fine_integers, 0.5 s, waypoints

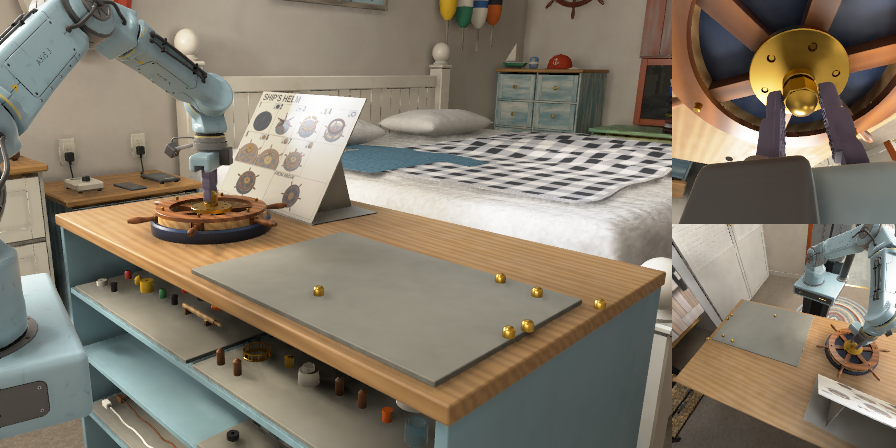R 526 424 75, -1 -1 -100, -60 -80 1, 27. Base. Camera 95 -767 332, 51 82 -25, 85 -53 1
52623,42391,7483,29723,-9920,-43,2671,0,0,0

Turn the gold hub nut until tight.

53296,41060,7372,20132,-24021,81,0,8,4,-3
